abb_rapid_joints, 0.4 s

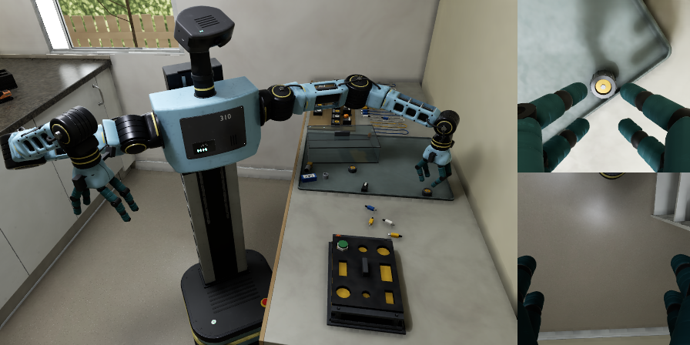R joints 146 83 -113 123 114 -113 -11, 329 -333 320, 0 0 -100, 57 82 0, 112, tips 19 -66 131, 19 66 131, -19 66 131, -19 -66 131. L joints 72 90 -87 56 -81 78 -18, 322 705 77, -1 -1 -100, 95 30 -1, 27, tips 18 22 131, 19 -22 131, -19 -21 131, -19 22 131. Torso joints 678. Base. Camera 1100 -206 881, -77 27 -58, 36 93 -5
T_ROB_R: MoveAbsJ [146.0,83.4,-112.8,123.4,114.2,-113.5,-11.2], vmax, fine, tool0;
T_ROB_R: g_MoveTo 111.7;
T_ROB_R: Set_thumb [18.6,-65.9,131.1];
T_ROB_R: Set_index [18.6,65.8,131.2];
T_ROB_R: Set_middle [-18.6,65.8,131.2];
T_ROB_R: Set_ring [-18.6,-65.7,131.2];
T_ROB_L: MoveAbsJ [71.6,90.3,-86.6,55.6,-81.1,78.2,-17.9], vmax, fine, tool0;
T_ROB_L: g_MoveTo 27.2;
T_ROB_L: Set_thumb [18.5,21.6,131.2];
T_ROB_L: Set_index [18.6,-21.8,131.0];
T_ROB_L: Set_middle [-18.6,-21.2,131.1];
T_ROB_L: Set_ring [-18.6,21.8,130.9];
Set_torso [677.7];
Set_base [0.0,0.0,0.0];

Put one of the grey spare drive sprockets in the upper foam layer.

T_ROB_R: Set_thumb [18.6,-65.8,131.2];
T_ROB_R: Set_index [18.6,65.7,131.2];
T_ROB_R: Set_middle [-18.6,65.7,131.2];
T_ROB_L: MoveAbsJ [68.2,88.3,-88.9,52.4,-77.5,73.4,-19.6], vmax, fine, tool0;
T_ROB_L: g_MoveTo 27.3;
T_ROB_L: Set_thumb [18.5,22.1,131.0];
T_ROB_L: Set_index [18.6,-22.4,131.0];
T_ROB_L: Set_middle [-18.6,-21.6,130.9];
T_ROB_L: Set_ring [-18.6,22.4,131.0];
Set_base [0.1,-0.1,0.0];
